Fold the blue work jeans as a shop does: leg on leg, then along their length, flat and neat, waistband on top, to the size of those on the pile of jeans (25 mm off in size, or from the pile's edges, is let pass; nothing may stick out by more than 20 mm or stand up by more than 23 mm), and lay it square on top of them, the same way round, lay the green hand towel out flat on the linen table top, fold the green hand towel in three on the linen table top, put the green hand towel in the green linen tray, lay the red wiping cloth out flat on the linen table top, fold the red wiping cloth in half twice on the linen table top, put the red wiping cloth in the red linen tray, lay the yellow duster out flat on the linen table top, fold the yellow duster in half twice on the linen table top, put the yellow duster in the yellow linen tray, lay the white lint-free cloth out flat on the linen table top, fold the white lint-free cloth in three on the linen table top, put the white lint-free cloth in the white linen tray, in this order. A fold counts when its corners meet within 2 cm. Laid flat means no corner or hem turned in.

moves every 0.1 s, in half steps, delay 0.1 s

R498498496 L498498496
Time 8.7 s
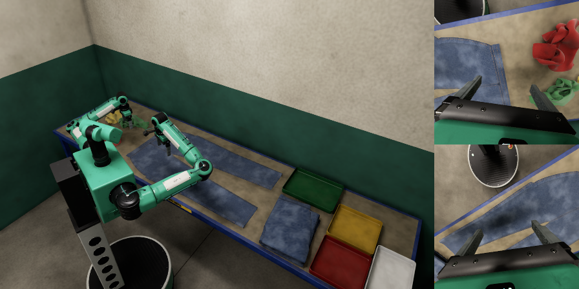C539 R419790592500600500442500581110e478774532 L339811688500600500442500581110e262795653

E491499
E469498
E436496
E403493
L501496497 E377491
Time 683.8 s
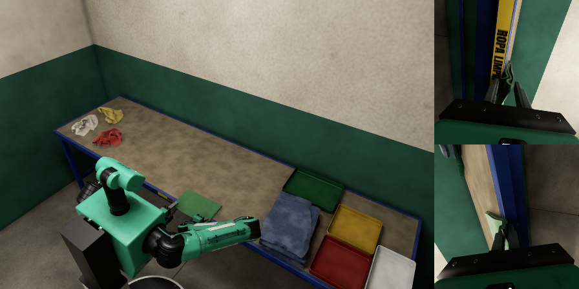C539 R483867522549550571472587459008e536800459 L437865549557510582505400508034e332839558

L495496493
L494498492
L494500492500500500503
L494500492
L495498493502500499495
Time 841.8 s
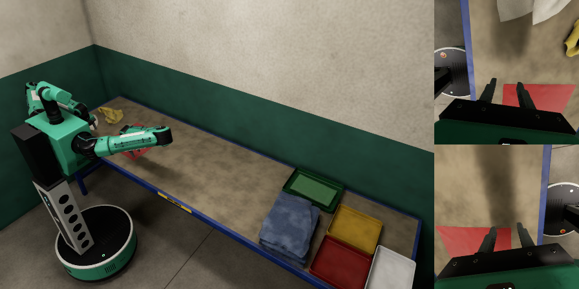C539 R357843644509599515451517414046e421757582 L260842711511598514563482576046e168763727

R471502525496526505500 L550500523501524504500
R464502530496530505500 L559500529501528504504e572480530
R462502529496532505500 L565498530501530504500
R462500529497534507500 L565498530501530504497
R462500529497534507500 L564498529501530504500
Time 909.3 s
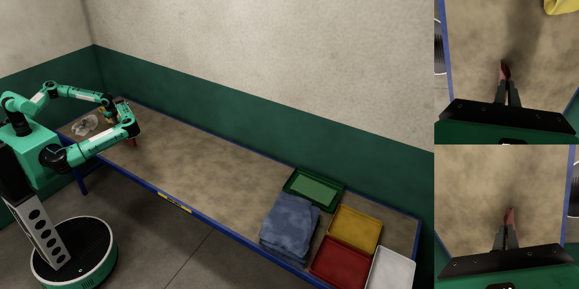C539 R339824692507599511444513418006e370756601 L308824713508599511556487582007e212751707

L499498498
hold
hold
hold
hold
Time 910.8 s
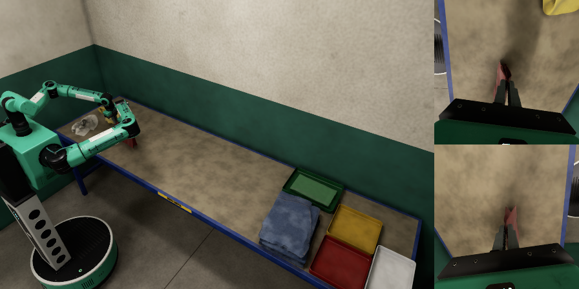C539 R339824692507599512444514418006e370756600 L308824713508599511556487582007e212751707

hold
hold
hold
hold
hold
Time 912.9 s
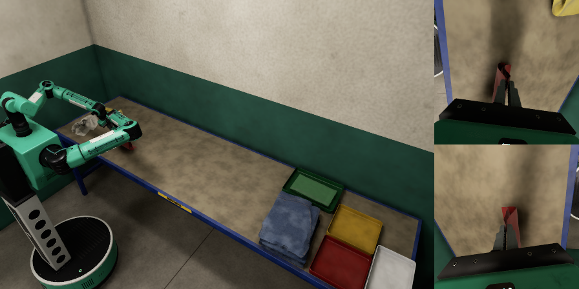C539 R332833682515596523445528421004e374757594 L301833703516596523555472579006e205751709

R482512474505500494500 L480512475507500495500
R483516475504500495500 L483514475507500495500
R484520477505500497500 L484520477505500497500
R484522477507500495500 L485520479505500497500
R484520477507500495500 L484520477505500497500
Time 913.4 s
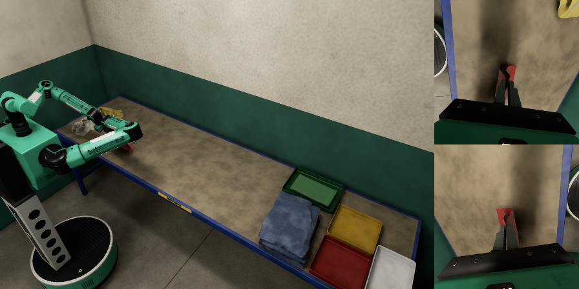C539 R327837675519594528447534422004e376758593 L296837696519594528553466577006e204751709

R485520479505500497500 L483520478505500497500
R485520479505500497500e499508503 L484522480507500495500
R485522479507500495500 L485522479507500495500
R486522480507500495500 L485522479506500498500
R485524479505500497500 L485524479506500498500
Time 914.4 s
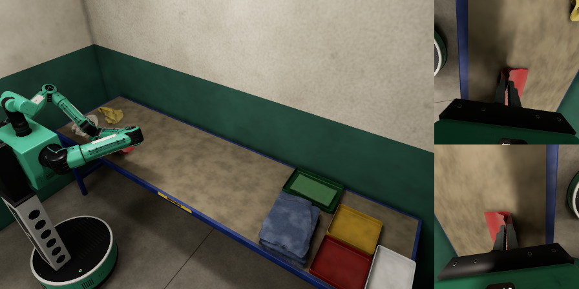C539 R320850665525589537449545426004e376766594 L289850686525589537551455573006e205760710

R486522480505500497500 L485522481505500497500e507518500
R486524480505500497500 L485522481505500497500e507518500
R488524479505500497500 L486524480505500497500e509520499
R487526477e495522506 L485526479503500498500
R486522480502502496500 L486520480503500498500
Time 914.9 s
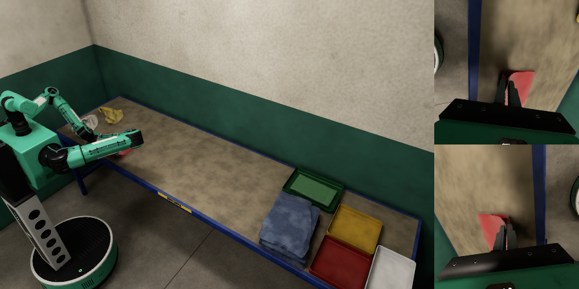C539 R316857660528586542451550429004e375772595 L285857681528587541549450571006e207765710

R486520480 L484522480503500498500
R484526477503500498500 L483526478
R485520479 L485520479502500499500
R489514481 L488514482
R491508487 L490510485
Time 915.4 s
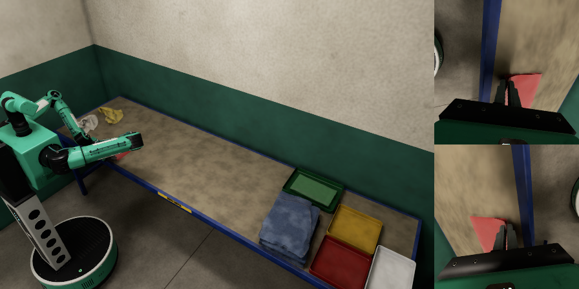C539 R313863655530585544452553430004e373777597 L282863676530585543548448570006e209771710

R494504492 L492504491
hold
hold
hold
R499498498500500500514 L499498498502500499505
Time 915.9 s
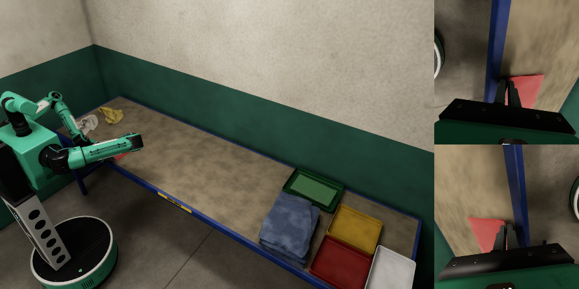C539 R312865653530585544452553430004e373779597 L280865674530585543548448570006e209773710

R498496497500500500509 L499496498502500499507
L498496497
R498496497502500499507 L499496496500500500506
R497496495 L499496496
R497496495500500500500 L497496495
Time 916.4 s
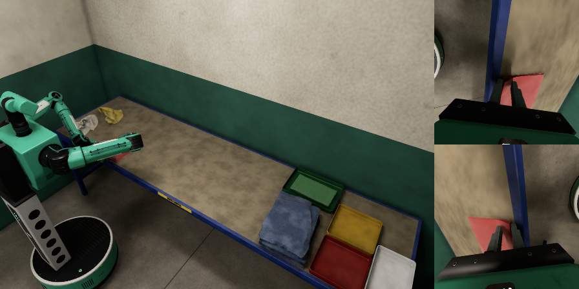C539 R311864652530585544452553430020e373779597 L280864673530585543548447570019e209773710

R494496492497500502500 L494496492497500502500
R491498487495500503500 L491498487495500503500
R489498483495500503500 L490498485495500503500
R489498483495500503500 L489498483495500503504
R489498483493500505500 L489498483493500505500
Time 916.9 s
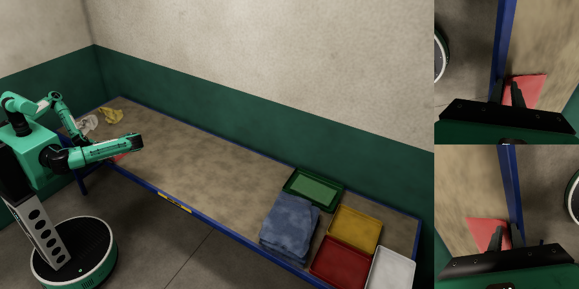C539 R310864650528587541451550429020e373779596 L278864671528587541549451572019e209773710

R489500483493500505505 L489500483493500505500
R489500483495500503500 L490498485495500503500
R490496482493500505500e499492503 L488496486493500505500
R495486486492500506500e505480497 L489486491492500506500e492482503
R502476492488500508500 L489476498488500508505
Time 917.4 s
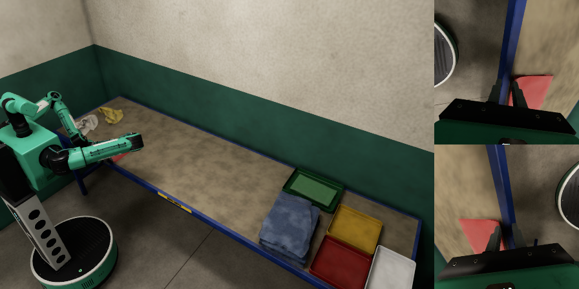C539 R307864646524590536449543426025e374778596 L275864667524590535551457574023e208773710

R504468492487500509500 L491468501488500511500
R504470492487500509503 L490472500488500511500
R504470492487500509500 L491470501487500509500
R503470491487500509500 L491470501487500509500
R503470491487500509500 L490470500487500509500
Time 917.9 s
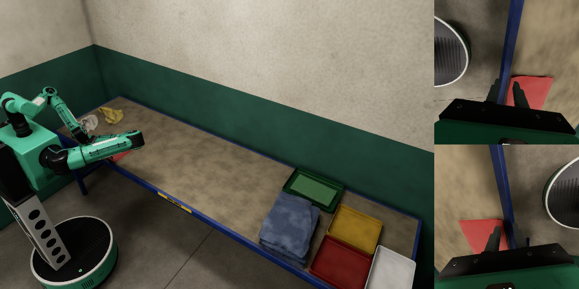C539 R308856644516596524446529421028e377771592 L273856668516596524554471579028e203764711

R504472492487500509500 L493470500487500509504
R502482496492500506500 L496482501492500506500
R501494497497500502505 L497492499497500502497
hold
R499498498500500500497
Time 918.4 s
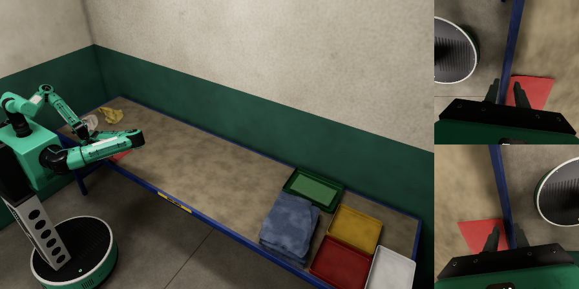C539 R309851643511598517444520419033e378767589 L272851668511598517556480580030e199760711

hold
hold
hold
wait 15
R502504506498500501503 L505504504498500501503
R506508515495500503495 L514508510497500502495
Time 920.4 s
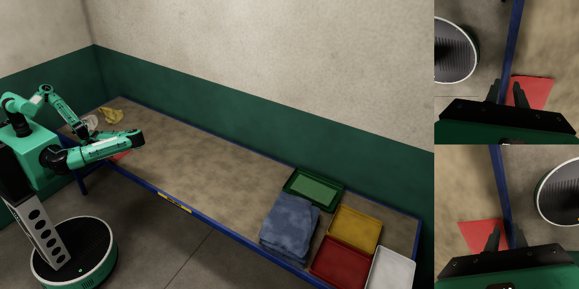C539 R309851643511598517444520419030e379767589 L272851668511598517556480580030e199760711

R507514524493500505500 L522514514493500505500
R508516529492500506492 L526516516492500506489e514506500
R509518530492500506500 L525518519492500506500e516506499
R510516529492500506497 L525518519492500506497
R509514528492500506500e490506517 L526516516492498506500
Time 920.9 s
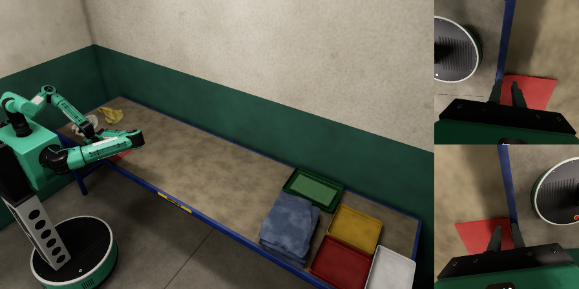C539 R312856650506599510444512418019e377769591 L278856673506599510557488582019e202762711

R508514529492500506496 L527516518492498506497
R508516529492500506500 L527516518492500506500
R508518529492500506500 L524518517492500506500
R506522523493500505500 L519524514493500505500
R505526514495500503500 L513528508495500503500
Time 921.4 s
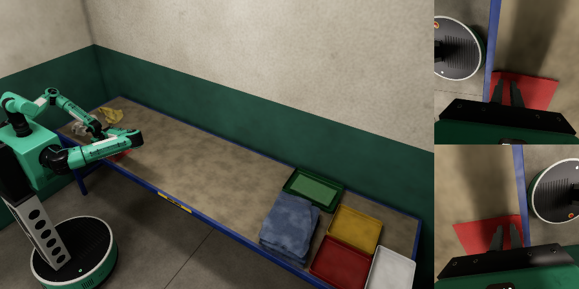C539 R314861658501600501443502418015e375772595 L285861678501600502556498583016e207766710

R502526506 L508526504
R500520500500500500503 L503520501499500498503
R499508498 L499510498
R499502498503500501496 L499502498502500499495
hold
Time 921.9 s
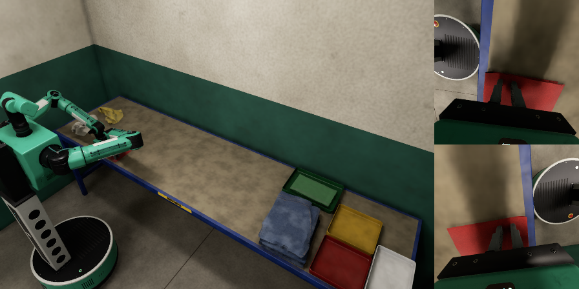C539 R314866660500600500443500418017e373776597 L287866679500600500556500583019e209770710

R499498498500500500500
hold
hold
hold
R500500500 L496500498
L495496496498500501500
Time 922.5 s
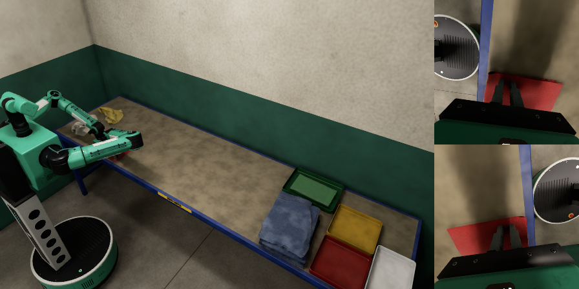C539 R314866660500600500443500418014e374776597 L287866679500600500556500583014e209770710

R497502495 L493496493
R492502488 L490500490
R489500483 L487500485
R488500482 L488500482
R489502483 L489500483
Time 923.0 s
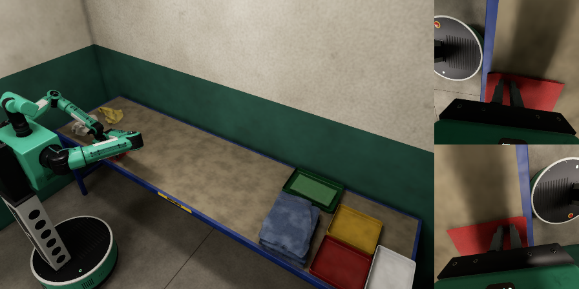C539 R313866658500600500443500418014e374776596 L285866677500600500557501582014e208770710

R492500484 L489500483
R490500482 L489500483
R489502483 L489500483
R489500483 L489500483
R488500482 L489500483
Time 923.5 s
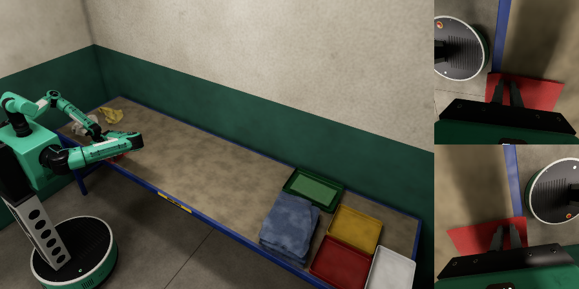C539 R311867654500600500443500418014e374777596 L283866673500600500557500583014e208771710

R491502487 L491500487
R495500493
hold
hold
R499498498 L499498498500500500503
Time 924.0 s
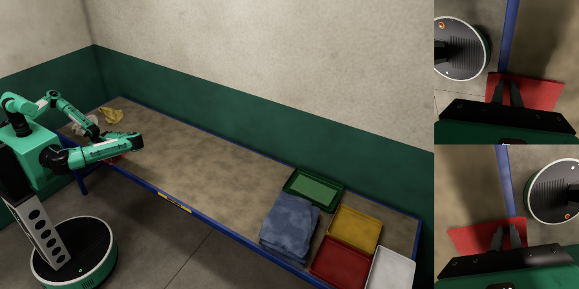C539 R309867652500600500443500418014e374777595 L281866671500600500556501583014e207771710

R499486496502500499506 L497488499502500499500
R499472496503500498508 L496474498505500497507
R497462492508500494500 L494464495510500493500
R494462487512500489505 L492464491515500490506
R492472484519502485500 L489474488520500486500
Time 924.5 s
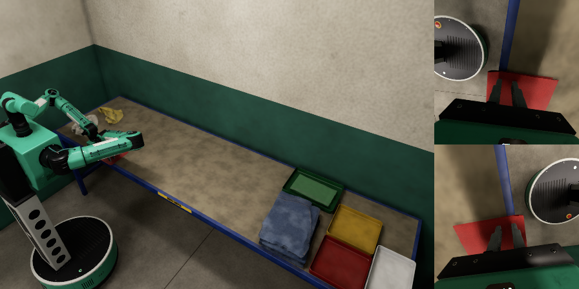C539 R309861651503600504444505418027e375774594 L280861670503600505556494582028e206768710

R489484481525500483506e499484506 L484484484525500483505e503484501
R489490481526500482500 L483488482526500482500
R488490479526500482505 L485490481526500482505
R487492477526500482500 L485492481526500482500
R488494479526500482504 L485494481526500482504
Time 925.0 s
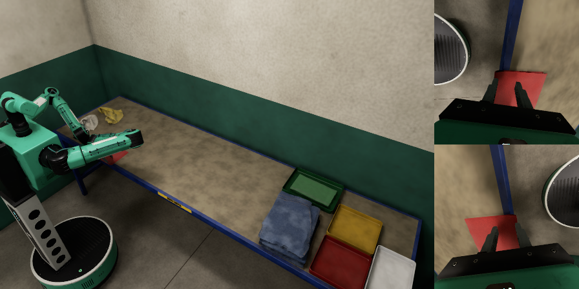C539 R306857646518595527446533422038e375771595 L276857666519594527553467578038e207765710

R489500481525500480500 L485500481526500482500
R489504481525500480503 L485506481526500482503
R486510480526500482500 L485512481526500482500e541538489
R486514480526500482503e469540533 L488516482526500482503e545542484
R488518482525500480500e464540536 L489518483526500482500
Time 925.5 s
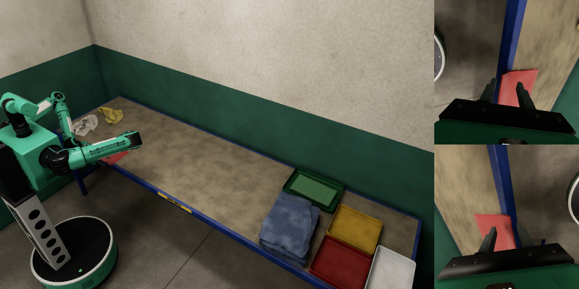C539 R303859641533581548454559434048e370778601 L273859661534580549545440566048e214772708

R490518485528500481500e460544534 L490518485526500482500
R495528493526500482500 L495528493526500482500
R503526505525500483500 L502528503525500483500
R507524510519500485500 L507524510520500486500
R510520510512500489505 L508518512514500493505e500530493
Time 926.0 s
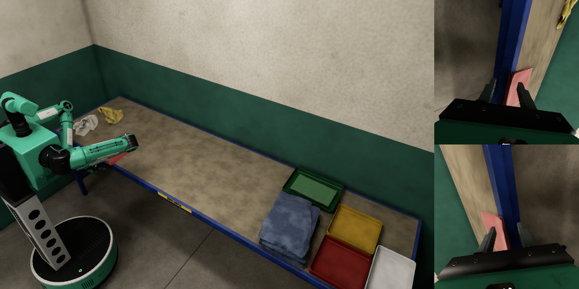C539 R302865640545560566465580450048e361790609 L272865660545560566534420550048e225787703

R505510507507500495500 L506510508507500495500
R501502502502500499497
L499498498500500500497
hold
R499498498
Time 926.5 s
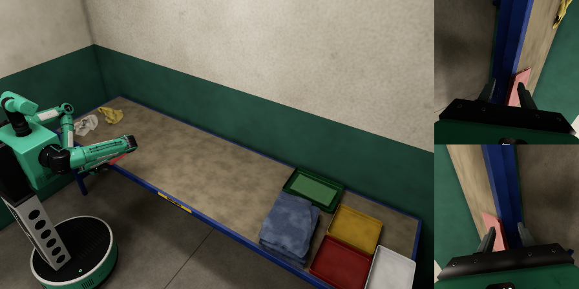C539 R303867641547556568468583454050e359793610 L273867662547556568531417546050e225791702

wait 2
R505498507 L505500507e489502505
R510498515500500500503 L510500515500500500503e478504507
R512498518 L512498518e475502510
R512498518500500500497 L512496518500500500495e477502509
R511498517 L511498517e476504507
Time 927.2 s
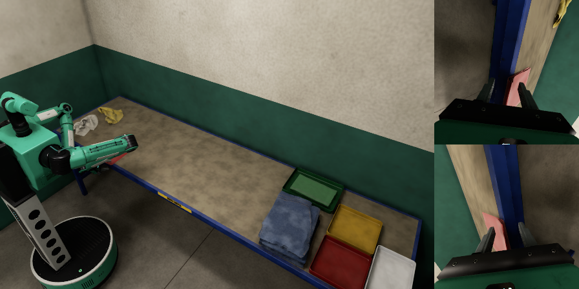C539 R305867644547556568468583453053e360791610 L275867665547556568532417547053e222792703

R511498517500500500490e513498484 L511496517502500499492e475504505
Le478510503
R501502497500500500492 L499500498500500500492e482516502
R497498495 L497500495e489510502
R497498495501500502492 L497498495500500500492
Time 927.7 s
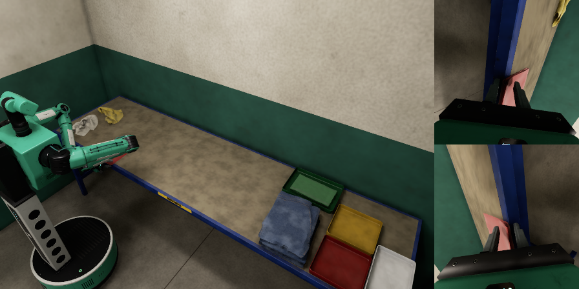C539 R307867647547557568468582453032e362791608 L277867668547556568531417546031e216794704

R497498495 L497498495
R497500495500500500492 L495500493500500500492
R497498495
R497498495502500499494 L497498495500500500495
R497500495 L497500495
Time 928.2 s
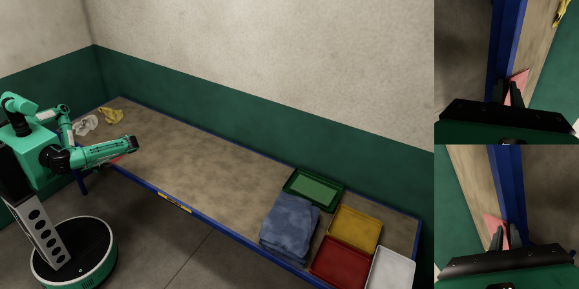C539 R307867646547557568468582453016e362791608 L276867667547556568532417546015e216795704

R497502495500500500497 L497502495500500500496
Le493508500
R497502495 L497504495e486516500
R498502497 Le488512501
hold
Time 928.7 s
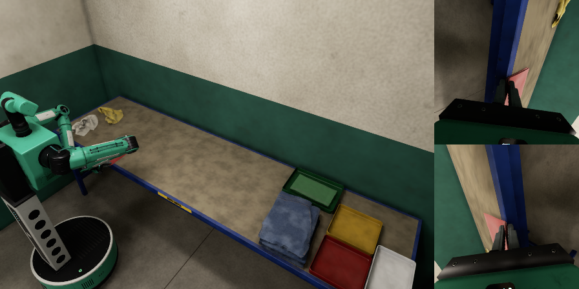C539 R306867645547556568468583454007e362792608 L276867666547555569531417546008e215797704

hold
hold
hold
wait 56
R501494497497500502500 L499494498497500502500
R501482497495500503500 L499484498495500503500
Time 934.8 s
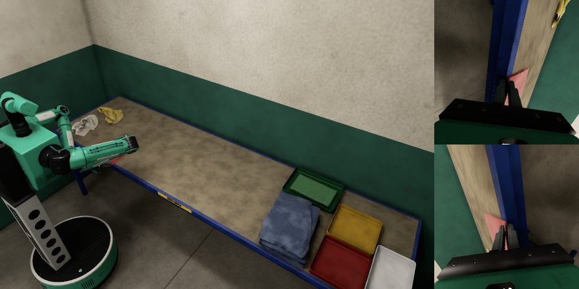C539 R306867645547556568468583454007e362793608 L276867666547555569531417546008e214798704

R501472502493500505500 L501474502492500506500
R502466503490500507500e517460493 L502466503490500507500
R502464503488500508500e518454490 L503462505490500507500
R503462505488500508500 L505462507490500507500
R506464508488500508500 L505464507488500508500
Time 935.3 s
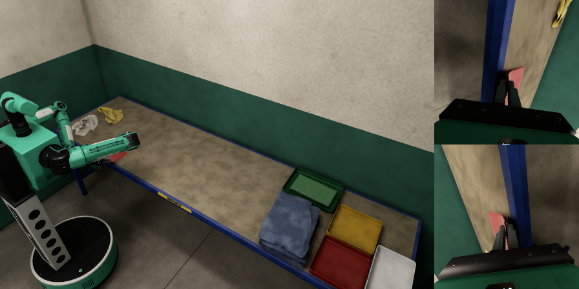C539 R307859646544564563464577448006e365785606 L277859667544563564535422552006e211791707

R506468508488500508500 L506466508487500509500
R508466512488500508500 L508466512488500508500
R508468512488500508500 L508466512488500508500
R508466512488500508500 L506466513488500508500e482456510
R508466512488500508500e515458483 L508468512488502508500
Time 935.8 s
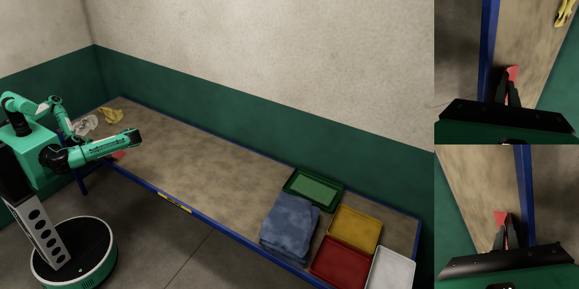C539 R309850649539574555458568439006e370774601 L279850670538573556541432561006e206781709

R509468513488500508500 L509470513487500509500
R510468515488500508500 L510470515487500509500
R511472517487500509500 L510472515487500509500
R514470517488500511500 L511470517487500509500
R514470517488500511500 L512470518488500508500
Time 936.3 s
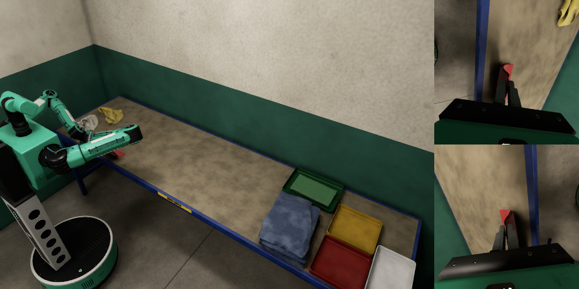C539 R312842654532582546453557432006e374764596 L281842674532582547546443568006e202770711

R511472517487500509500 L511472517488500508500
R511472517487500509500 L511470517487500509500
R511472519488500508500 L512472518487500509500
R512472518488500508500 L512472518487500509500
R514472517487500509500 L511472517487500509500
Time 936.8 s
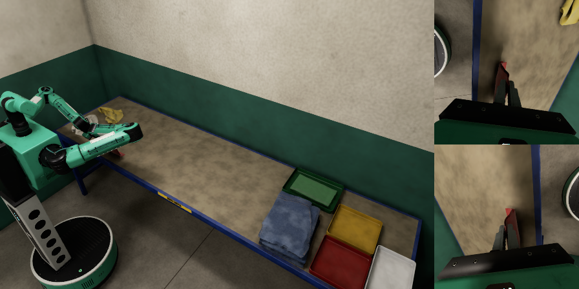C539 R315835659525590536449544426006e376757592 L285835680525590536551456574006e198763711

R514472517487500509500e500478493 L514472517487500509500
R512472518487500509500 L514472517487500509500
R512472518487500509500 L512472518487500509500
R512474518487500509500 L512472521487500509500
R512474518487500509500 L512472518487500509500
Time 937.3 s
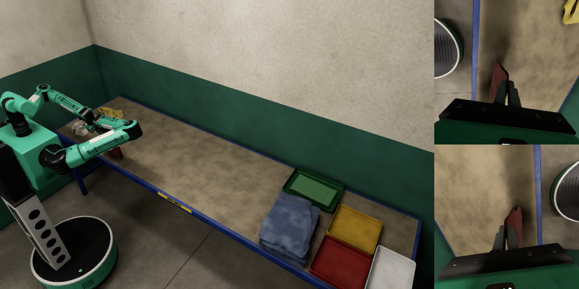C539 R319827664517596524446530421006e376752590 L289828685517596524554470579006e197759711

R511472517487500509500 L513472515487500509500
R511470517487500509500 L511472517488500508500
R512468514488500508500 L510468515488500508500
R508466512490500507500 L508466512488500508500e512484497
R507464510490500507500 L507462510490500507500
